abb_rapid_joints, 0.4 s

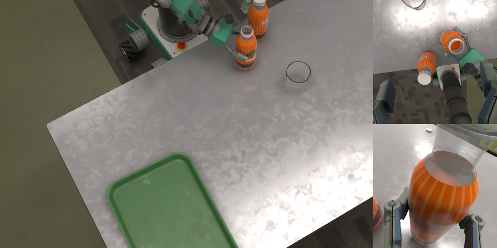R joints 108 -8 25 118 -8 68 -24, 484 -1 845, 74 52 -43, 57 -82 0, 64. L joints 146 -6 33 96 -17 -54 41, 471 53 1061, 0 0 -100, 0 -100 0, 116. Torso joints 318. Camera 1226 -614 2465, -36 17 -92, 55 83 -6
T_ROB_R: MoveAbsJ [108.2,-8.4,24.7,117.7,-7.6,68.4,-24.2], vmax, fine, tool0;
T_ROB_R: g_MoveTo 63.9;
T_ROB_L: MoveAbsJ [146.3,-5.7,33.0,95.8,-17.0,-53.7,41.0], vmax, fine, tool0;
T_ROB_L: g_MoveTo 116.0;
Set_torso [318.3];

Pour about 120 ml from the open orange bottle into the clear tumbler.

T_ROB_R: MoveAbsJ [111.2,-6.6,24.4,116.7,-8.6,64.4,-23.3], vmax, fine, tool0;
T_ROB_R: g_MoveTo 55.1;
T_ROB_L: MoveAbsJ [146.3,-5.7,33.0,95.8,-17.0,-53.7,41.1], vmax, fine, tool0;
